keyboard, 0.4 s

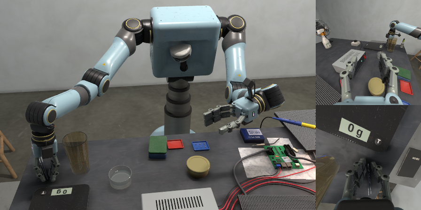R -362 679 631, -8 98 -15, -85 -15 -51, 14. L 166 488 657, -87 15 -47, -46 9 88, 60. Camera 696, 0 54 84, 100 0 0

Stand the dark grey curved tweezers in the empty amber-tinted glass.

R> f6
